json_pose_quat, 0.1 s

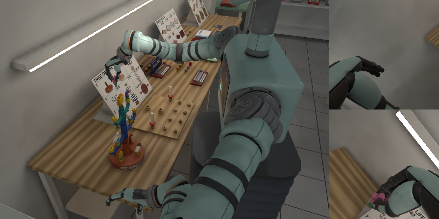R 499 -230 370, 0 1 -100, 98 -18 -1, 7, tips 12 29 104, 17 49 106, 3 49 105. L 349 262 206, 42 0 -91, -91 0 -42, 81, tips 13 10 103, 18 -89 104, 3 -90 105. Base. Camera 178 705 925, 9 -80 -60, -99 -11 0
{"right": {"position": [0.499, -0.230, 0.370], "rotation": [0.005, -0.768, -0.641, -0.001], "gripper": 0.007, "thumb": [0.012, 0.029, 0.104], "index": [0.017, 0.049, 0.106], "middle": [0.003, 0.049, 0.105]}, "left": {"position": [0.349, 0.262, 0.206], "rotation": [0.153, -0.690, 0.691, -0.151], "gripper": 0.081, "thumb": [0.013, 0.010, 0.103], "index": [0.018, -0.089, 0.104], "middle": [0.003, -0.090, 0.105]}, "base": [0.000, 0.000, 0.000]}

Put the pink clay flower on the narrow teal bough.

{"right": {"position": [0.516, -0.178, 0.376], "rotation": [0.005, -0.763, -0.647, -0.005], "gripper": 0.000, "thumb": [0.014, 0.043, 0.100], "index": [0.017, 0.039, 0.102], "middle": [0.003, 0.045, 0.103]}}
